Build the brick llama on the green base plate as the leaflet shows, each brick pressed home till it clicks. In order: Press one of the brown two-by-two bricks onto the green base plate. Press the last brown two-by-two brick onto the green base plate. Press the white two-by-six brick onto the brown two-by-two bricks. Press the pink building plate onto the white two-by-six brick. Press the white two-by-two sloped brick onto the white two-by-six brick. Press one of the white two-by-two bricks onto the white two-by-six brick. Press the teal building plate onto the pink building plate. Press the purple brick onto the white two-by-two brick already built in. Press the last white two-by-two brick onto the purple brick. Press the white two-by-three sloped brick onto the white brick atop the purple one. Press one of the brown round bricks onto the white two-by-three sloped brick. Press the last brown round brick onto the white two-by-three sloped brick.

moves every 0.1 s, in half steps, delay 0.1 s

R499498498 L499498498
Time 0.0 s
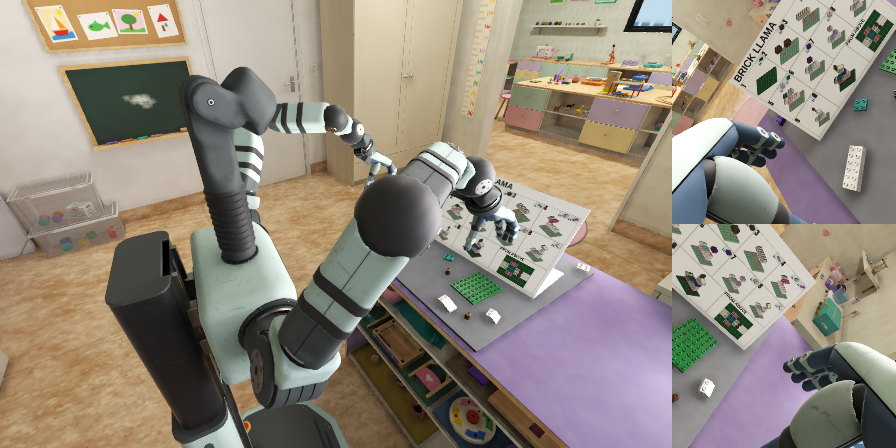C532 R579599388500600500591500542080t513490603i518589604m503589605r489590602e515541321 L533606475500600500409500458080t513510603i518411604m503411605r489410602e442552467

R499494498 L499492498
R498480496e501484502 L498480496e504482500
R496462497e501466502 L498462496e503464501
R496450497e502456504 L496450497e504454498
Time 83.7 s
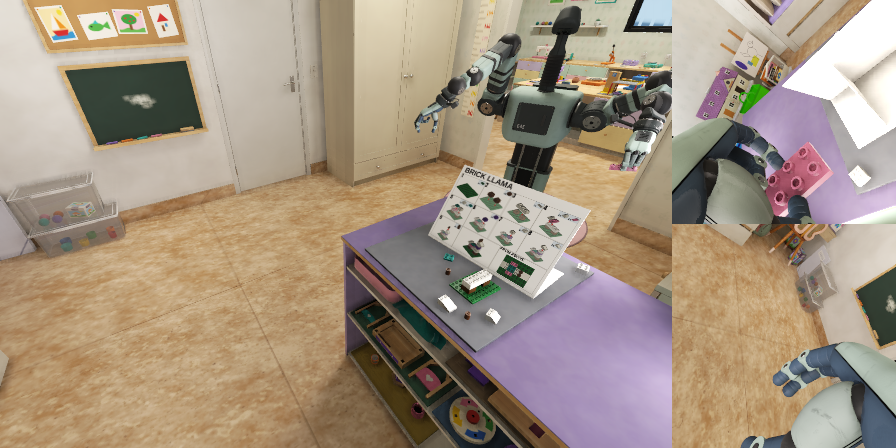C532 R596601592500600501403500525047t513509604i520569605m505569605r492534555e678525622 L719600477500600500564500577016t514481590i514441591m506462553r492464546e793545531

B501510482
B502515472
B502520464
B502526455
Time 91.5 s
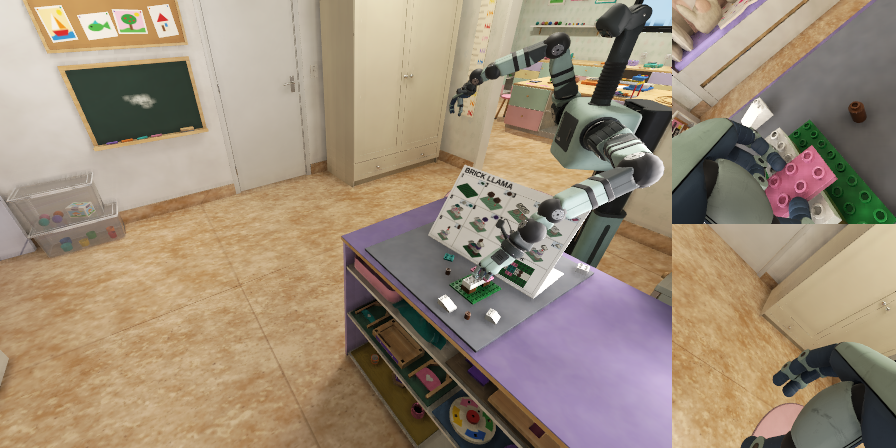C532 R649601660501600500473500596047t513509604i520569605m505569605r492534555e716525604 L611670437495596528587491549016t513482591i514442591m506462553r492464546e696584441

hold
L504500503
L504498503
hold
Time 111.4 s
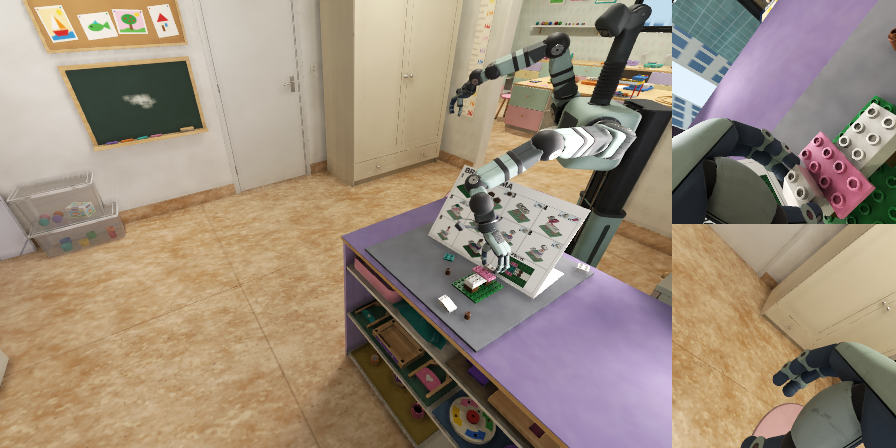C532 R649601660501600500473500596047t513509604i520569605m505569605r492534555e716525604 L619664441499600500451500587031t514484604i520440605m505440606r492464546e659581482

L507456501500502500500t499508501i500491500m500491500e504458509
L513442500500508500500t499505500r500501504
L522430496500518500500r500501505e527424482
L538422490499526498500e545408474
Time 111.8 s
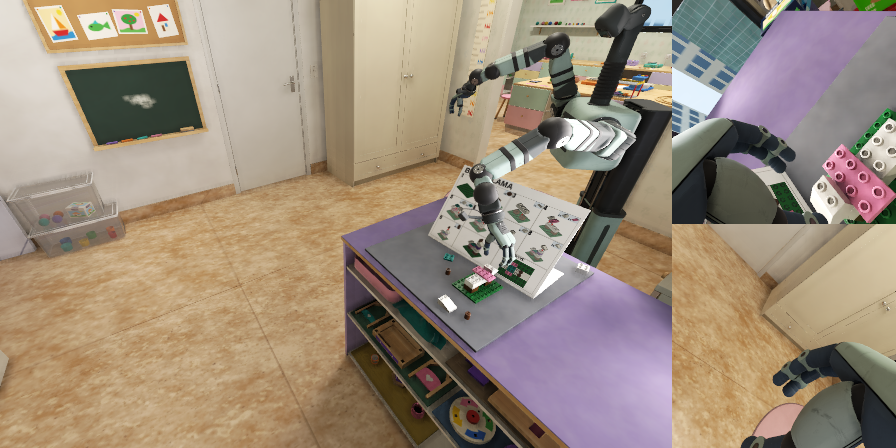C532 R649601660501600500473500596047t513509604i520569605m505569605r492534555e716525604 L621654441499600500455500589048t513491604i520431605m505431606r492465551e660572482

L556418486499538498500r500501504e570398457
L568422484500548500500e593400443
L573428486500552500500e607414441
L568436489500550500500
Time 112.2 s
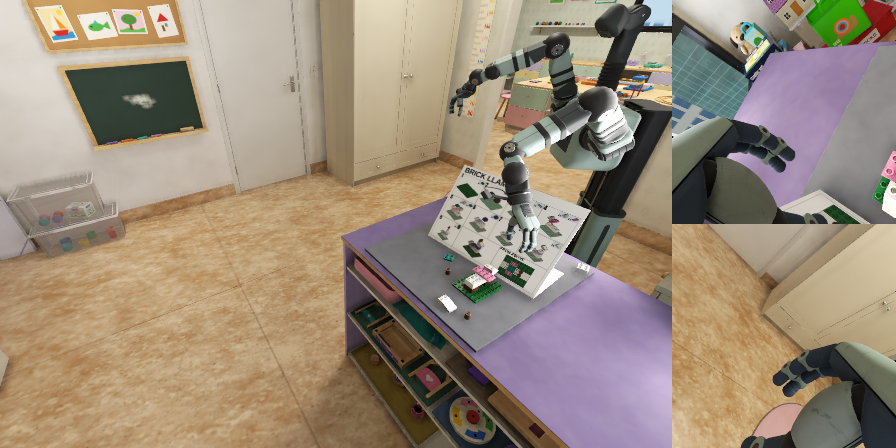C532 R649601660501600500473500596047t513509604i520569605m505569605r492534555e716525604 L632637437499600500484500599048t513492604i520430605m505431606r492466555e676550472

L557448494500544500500
L546458498500538500500e576454487
L539464499499534498500e552434542
L545458500499536498500e538412604
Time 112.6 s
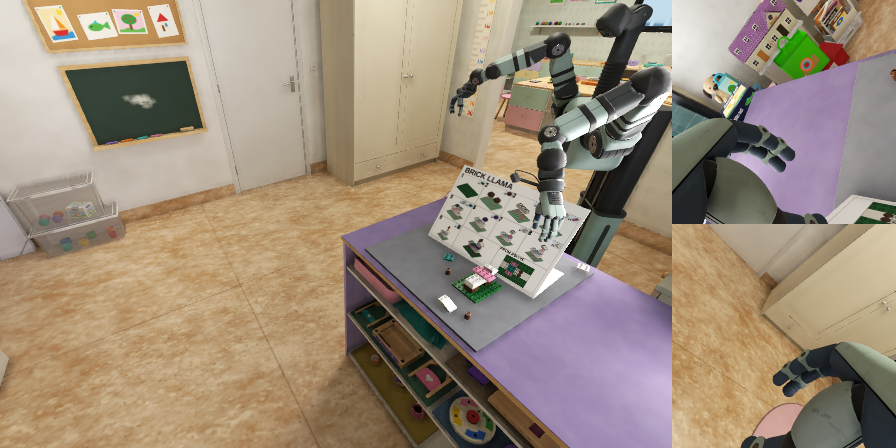C532 R649601660501600500473500596047t513509604i520569605m505569605r492534555e716525604 L644627435499600500516500599048t513492604i520430605m505431606r492466555e697538464

L554450505500542500500e533416635
L561442506500548500500e534436633
L564440504500550500500e531460608
L566442503503552501500e530476583
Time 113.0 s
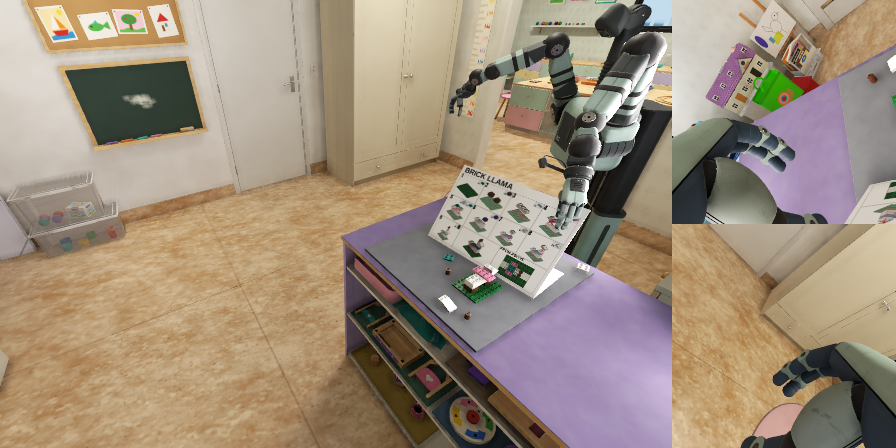C532 R649601660501600500473500596047t513509604i520569605m505569605r492534555e716525604 L655617436500600499547501588048t513492604i520430605m505431606r492466555e705521489

L567446505503554501500e526484558
L572450507503554501500e523490538
L577454511500552500500e520494517
L584462512500554500500e515496499
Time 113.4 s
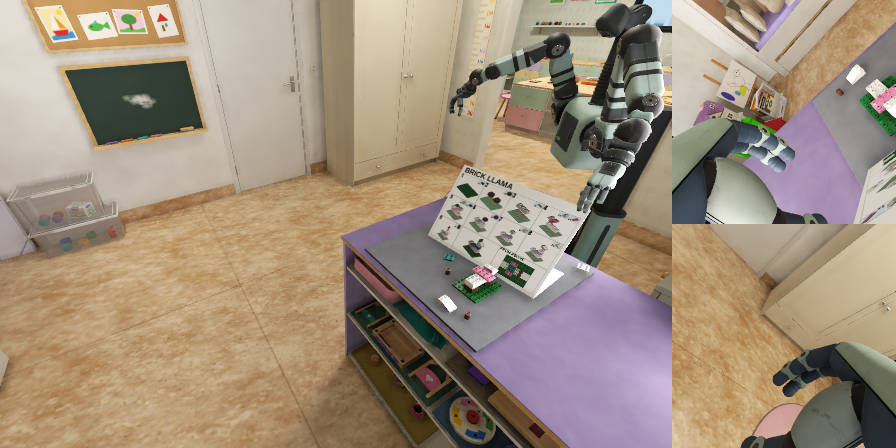C532 R649601660501600500473500596047t513509604i520569605m505569605r492534555e716525604 L670606437500600500577500564048t513492604i520430605m505431606r492466555e712517503

L590476511502554499500e510500475
L591494509502554499500e504506454
L586510507502554499500e498510436
L576526510502554499500e493516421
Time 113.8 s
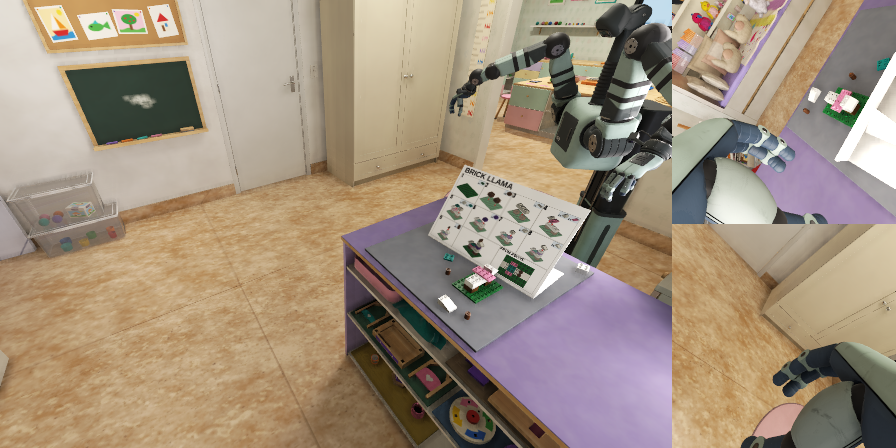C532 R649601660501600500473500596047t513509604i520569605m505569605r492534555e716526604 L691602439499600499597501524048t513492604i520430605m505431606r492466555e715517496

L564542513502554499500e489522414
L549558518502554499500e488530412
L535566521502554499500e487534419
L523578524501554497500e479540421
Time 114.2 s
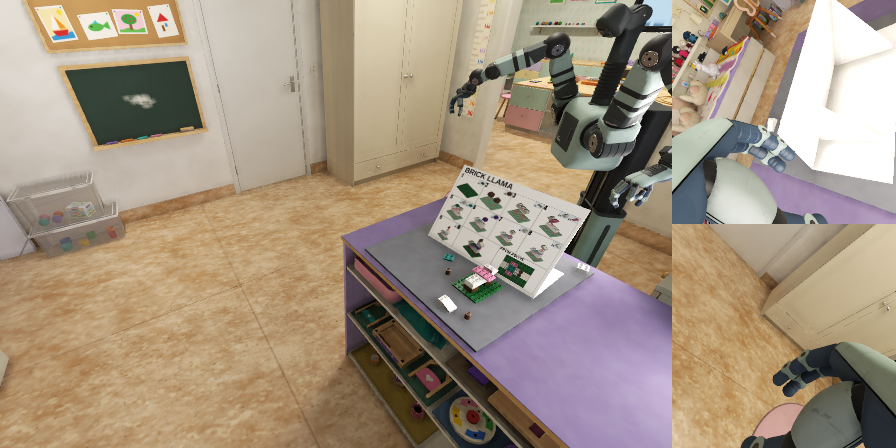C532 R649601660501600500473500596047t513509604i520569605m505569605r492534555e716526604 L701611442499600500599501489048t513492604i520430605m505431606r492466555e713521482

L516588528499550498500e468550422
L511598528500546500500e466560426
L508600525500542500500e472564429
L503600521500536500500e464572435
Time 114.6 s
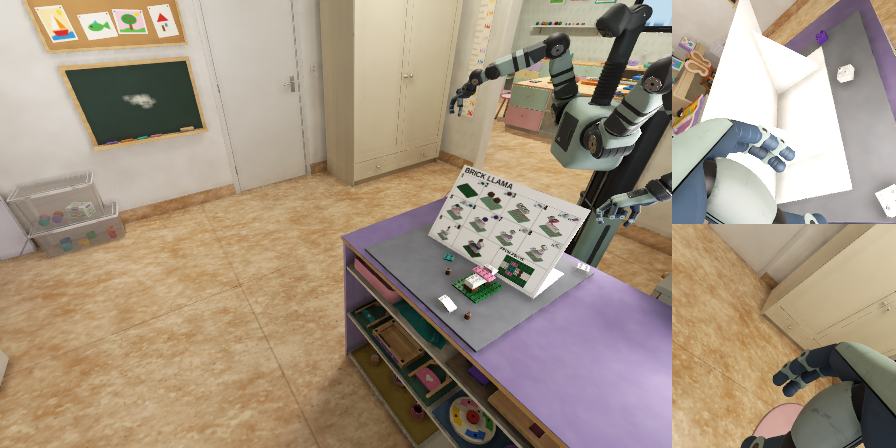C532 R649601660501600500473500596047t513509604i520569605m505569605r492534555e716526604 L703631448500600500589500454048t513492604i520430605m505431606r492466555e707532466

L503600519500530500500e461580439
L502598517500524500500e467582447
L500588513500516500500e474576457
L500576509500510500500e485564465
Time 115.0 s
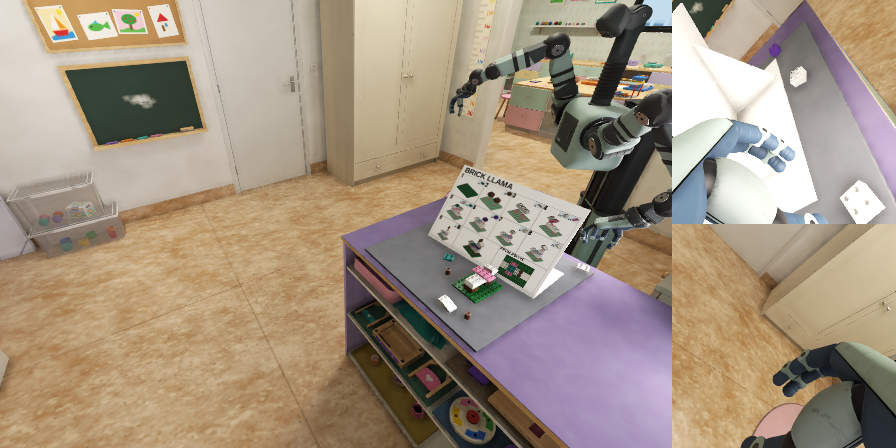C532 R649601660501600500473500596047t513509604i520569605m505569605r492534555e716526604 L703653451500600501577500436048t513492604i520430605m505431606r492466555e700548452

L503564505e495552471
L502548504498502501500e495542480
L501536502e496532487
L500520500e498520492
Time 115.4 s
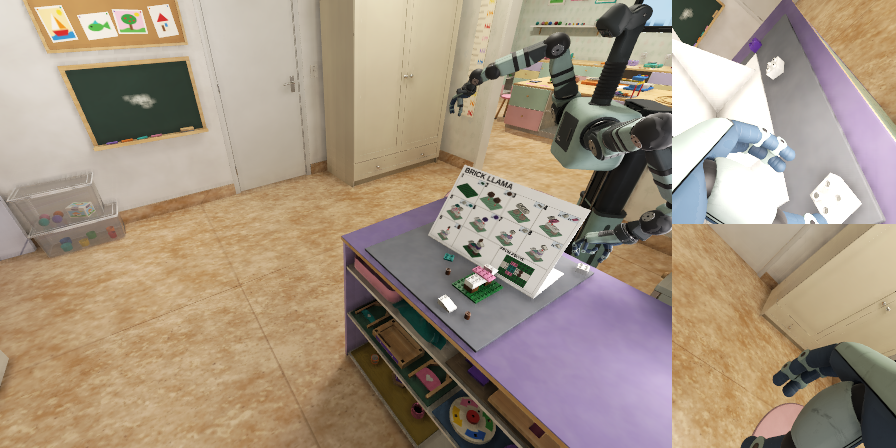C532 R649601660501600500473500596047t513509604i520569605m505569605r492534555e716525604 L703666452500600500575500434048t513492604i520430605m505431606r492466555e699561446

L501506502
hold
hold
hold
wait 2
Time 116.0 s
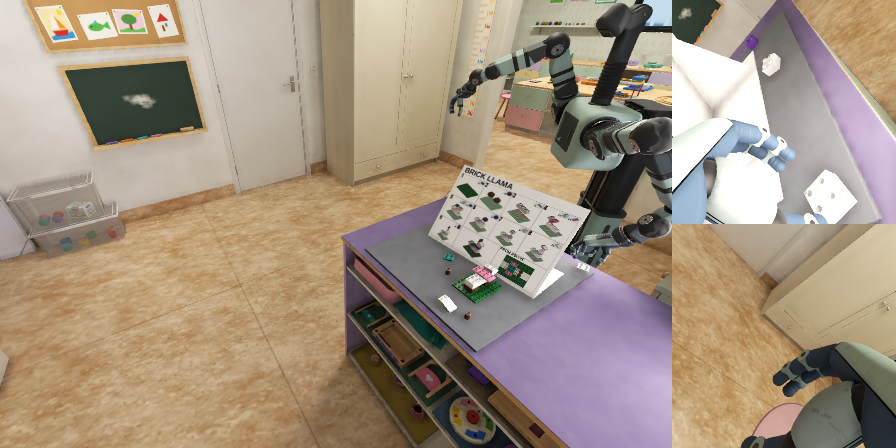C532 R649601660501600500473500596047t513509604i520569605m505569605r492534555e716525604 L703668452500600500575500434048t513492604i520430605m505431606r492466555e698563445

L500500500
hold
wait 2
L504506503
L505512502500498500500
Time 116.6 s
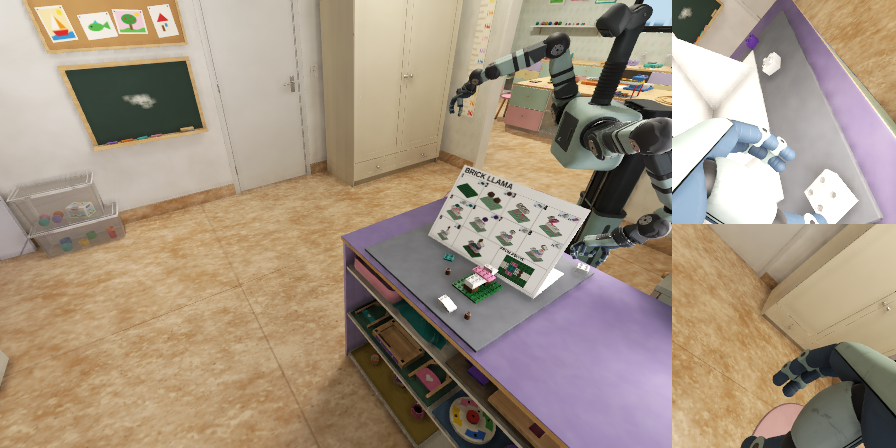C532 R649601660501600500473500596047t513509604i520569605m505569605r492534555e716525604 L703668452500600500575500434048t513492604i520430605m505431606r492466555e698564445

L505516502
L504516500
L504518500
L505520502
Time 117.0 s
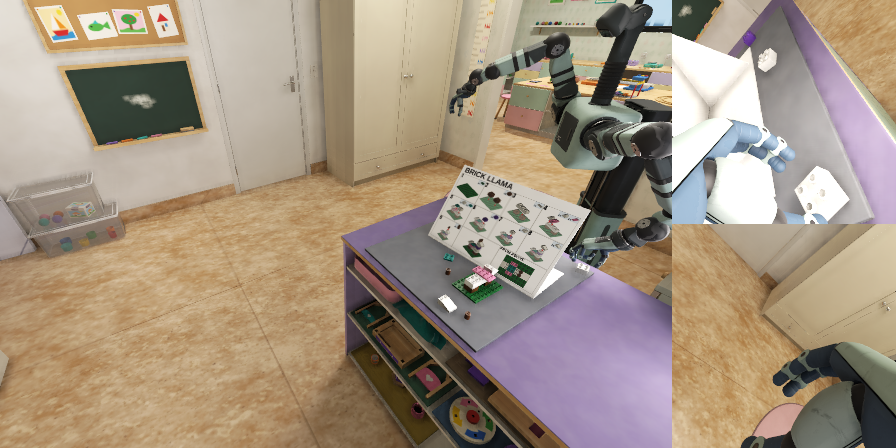C532 R649601660501600500473500596047t513509604i520569605m505569605r492534555e716525604 L703671452500600500575500434048t513492604i520430605m505431606r492466555e699566443

L504518503
L504514503
L501510502
L501506502
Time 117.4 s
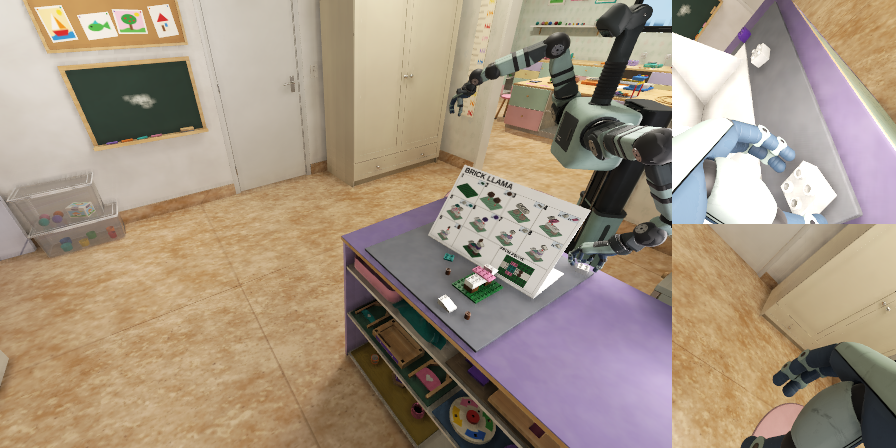C532 R649601660501600500473500596047t513509604i520569605m505569605r492534555e716525604 L704675452500600500575500434048t513492604i520430605m505431606r492466555e701569441

hold
hold
hold
Lt500496501i500503500m500504500
Lt500494501i500505500m500506500
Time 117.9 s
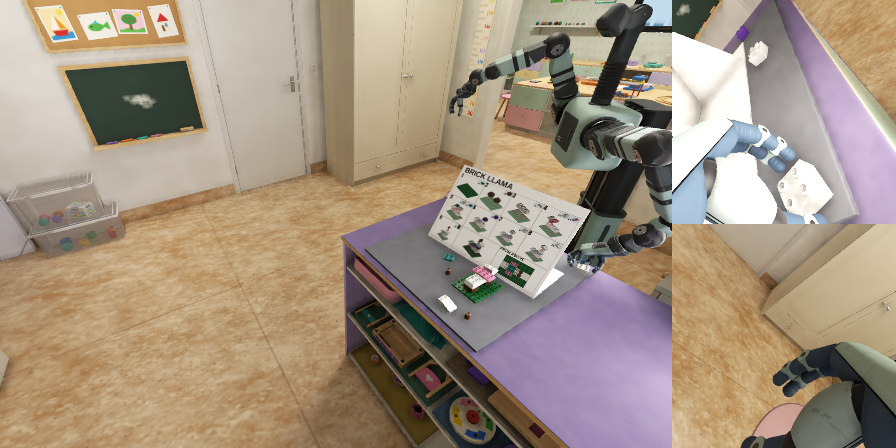C532 R649601660501600500473500596047t513509604i520569605m505569605r492534555e716525604 L703676452500600500575500434048t513492604i520430605m505431606r492466555e701570441

Lt500495500i500505500
Lt500496500i500505500m500506500
Lt500496500i500505500m500506500
Lt500496500i500505500m500506500
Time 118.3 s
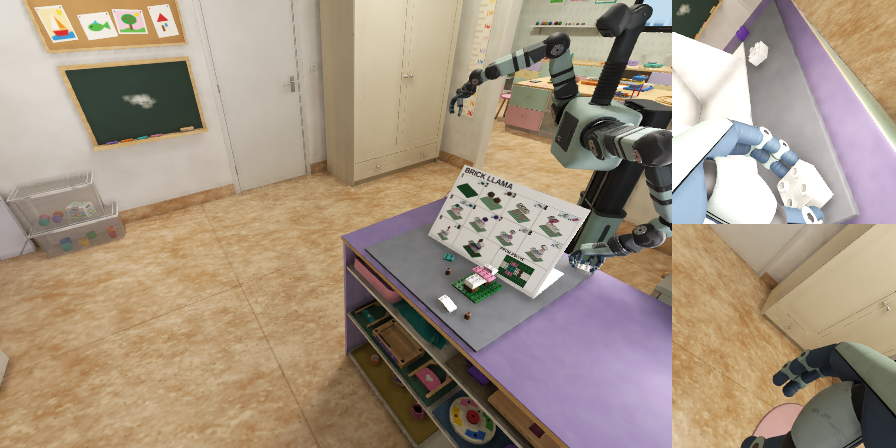C532 R649601660501600500473500596047t513509604i520569605m505569605r492534555e716525604 L703676452500600500575500434034t513485605i520438605m505439606r492466555e701570441

Lt500495500i500505500m500506500
Lt500495500i500506500m500506500
L503492501t500500499i500506500m500501500
L502480499t500493498i500502499m500504498
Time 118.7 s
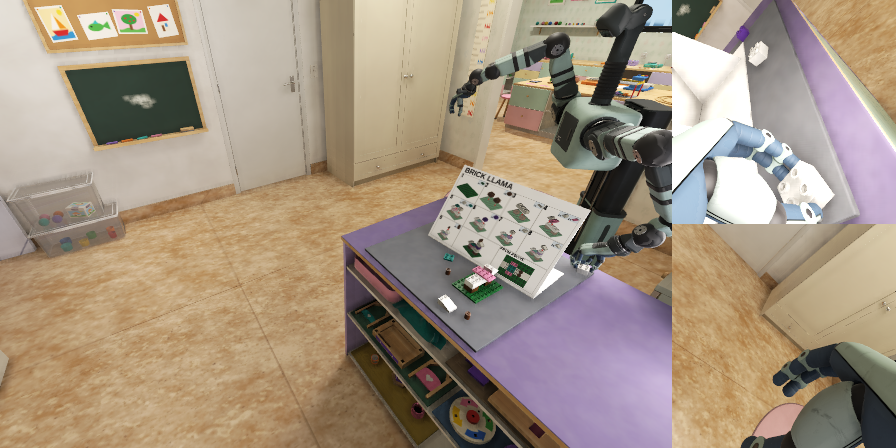C532 R649601660501600500473500596047t513509604i520569605m505569605r492534555e716525604 L703676452500600500575500434029t513484605i520443606m505443606r492466555e701570441

L501464502500498500500t501482496i499505498m499508496r500500498
L499448503t502473493i498509497m499512495
L495430504500498500500t503472492i498512497m499513495r500500497
L491416509500496500500t502473491
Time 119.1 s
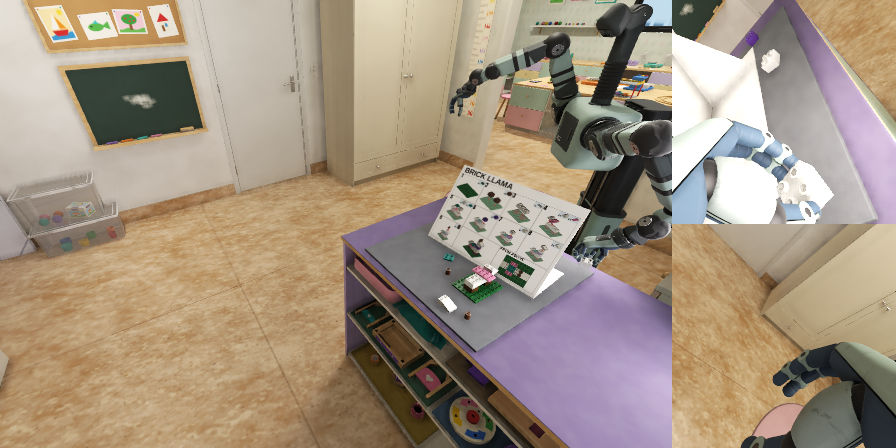C532 R649601660501600500473500596047t513509604i520569605m505569605r492534555e716525604 L703667452500600500576500435026t513482605i520443605m505443605r492466554e698565444

L484406512500494500500i499513496r500500498e481424552
L481400516500494500500m500514494r500500498e500408563
L481396516500492500500r500500498e506408571
L479396512501492502500
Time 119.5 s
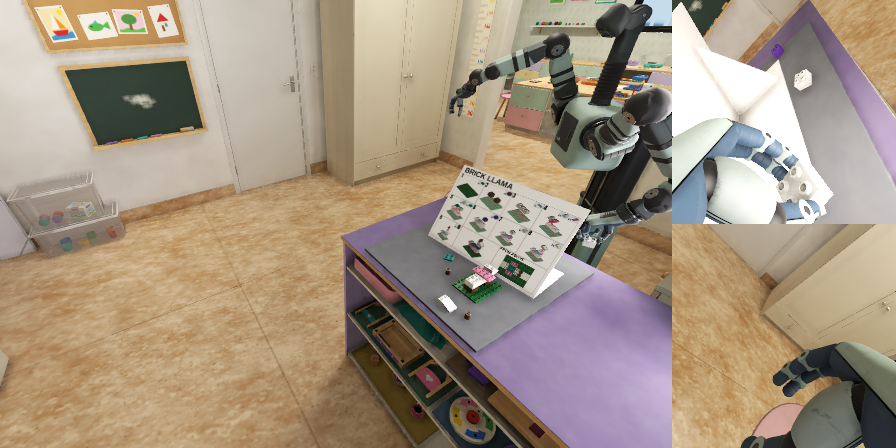C532 R649601660501600500473500596047t513509604i520569605m505569605r492534555e716526604 L699647455500600500579500438026t513481605i520443605m505443606r492466551e695548455

L472396511501492502500r500500498e510420584
L467398510500490500500e526422590
L463400507500490500500
L461402501502488499500r500499498
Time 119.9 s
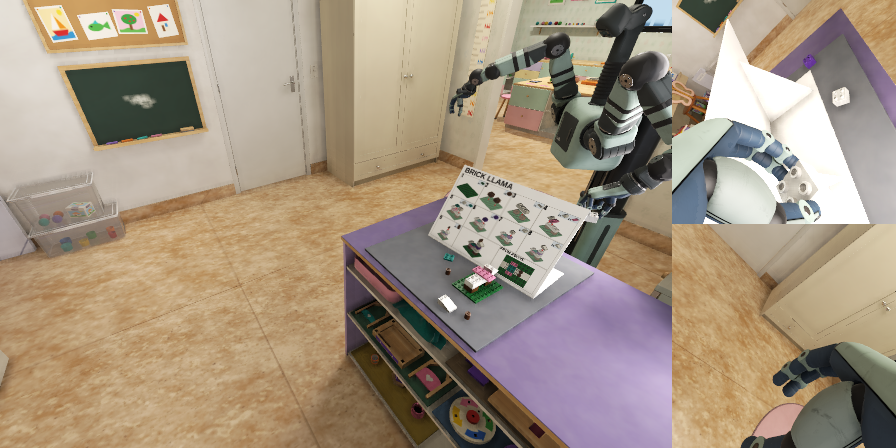C532 R649601660501600500473500596047t513509604i520569605m505569605r492534555e716525604 L692624457500600500583500444026t513481604i520443605m505443605r492466549e698530473

L454408492502484499500e513470563
L444414481501480502500e509480549
L432428471501474502500
L422446463501464502500r500499500
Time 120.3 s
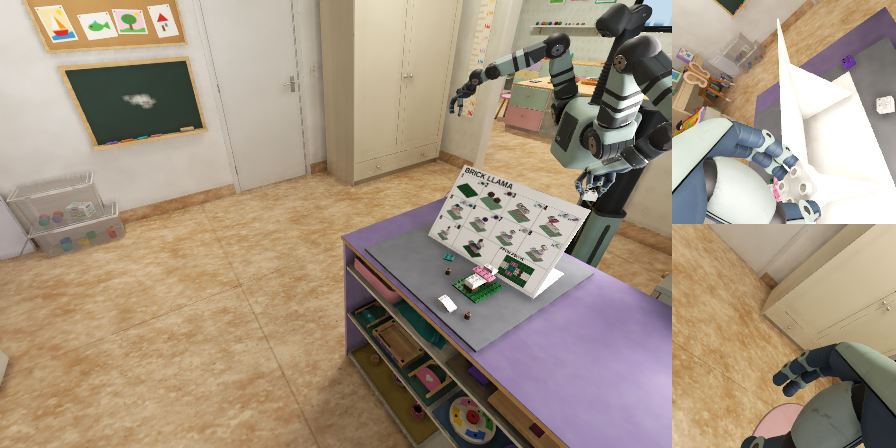C532 R649601660501600500473500596047t513509604i520569605m505569605r492534555e716526604 L680605454500600500589500455026t513481604i520443605m505443605r492465547e701523488

L414466460500458500500
L405484466498456501500
L408500481499458503500
L419508498499464503500
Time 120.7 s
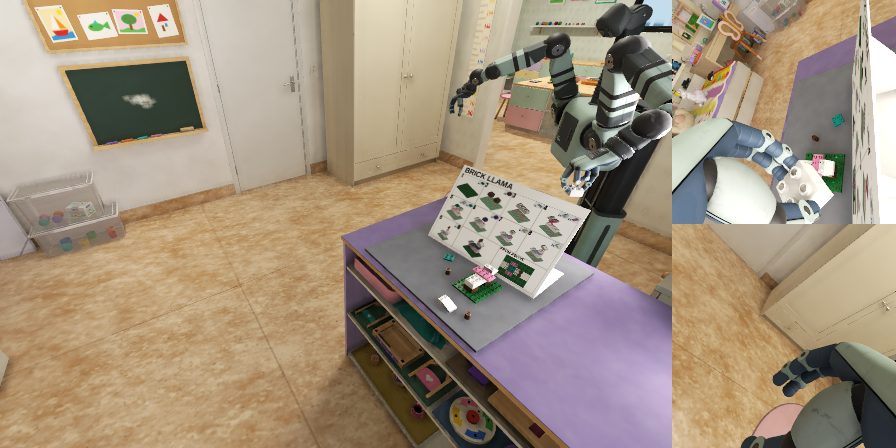C532 R649601660501600500473500596047t513509604i520569605m505569605r492534555e716526604 L661599446501600500599499484026t513481604i520443605m505443605r492464547e699523492

L437512508500474500500
L452510510500480500500
L469506509498488501500
hold
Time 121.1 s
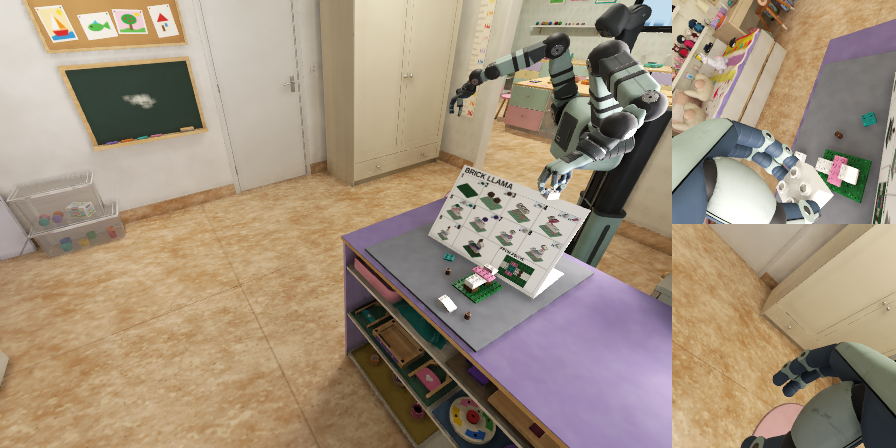C532 R649601660501600500473500596047t513509604i520569605m505569605r492534555e716525604 L647601447501600500600499502026t513481605i520443605m505443605r492464547e691525498

hold
hold
L503498501501500502500
hold
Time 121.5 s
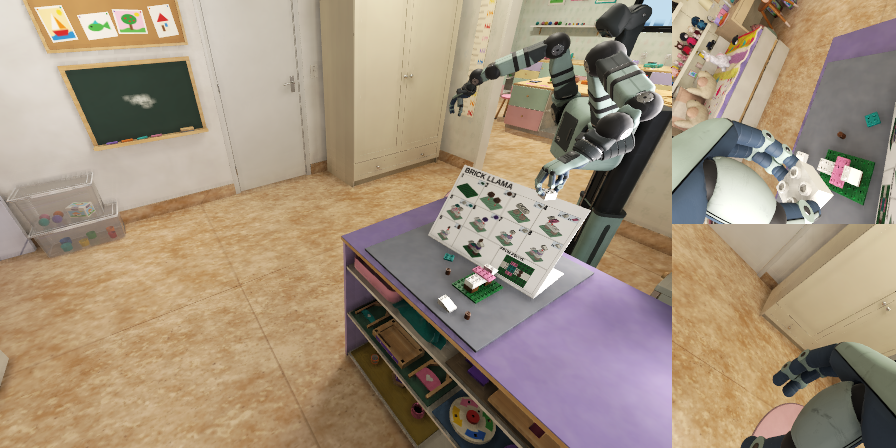C532 R649601660501600500473500596047t513509604i520569605m505569605r492534555e716525604 L646602448500600500600500503026t513481605i520443605m505443605r492464547e690526500

hold
B500499501
B502496504
B504490509
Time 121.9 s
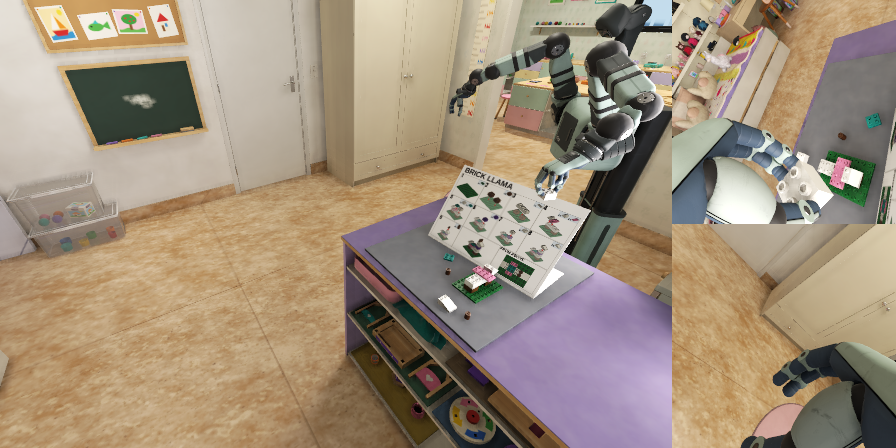C532 R649601660501600500472500596047t513509604i520569605m505569605r492534555e716525604 L647602447500600500600500503026t513481605i520443605m505443605r492464547e690526500

L503498505 B507485514
B509480518
B512476522
B514471527
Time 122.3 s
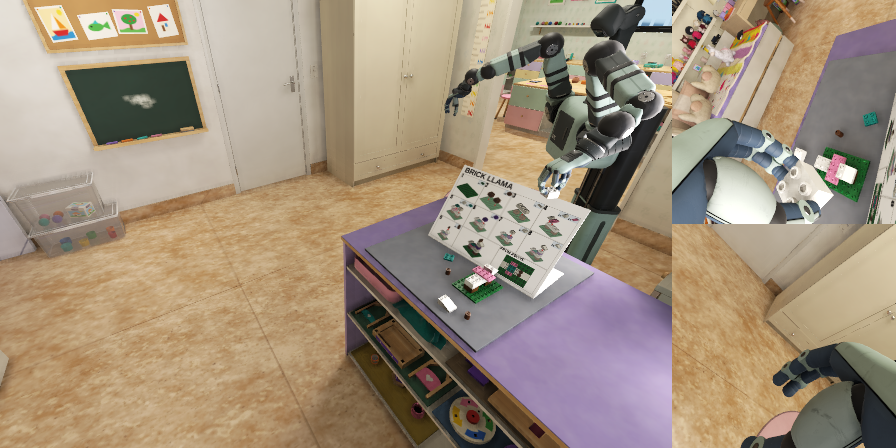C532 R641601663501600500467500595047t513509604i520569605m505569605r492534555e711526611 L651602451500600500600500509026t513481605i520443605m505443605r492464547e692526506

B516466532
B518462536
B520458539
B522455543
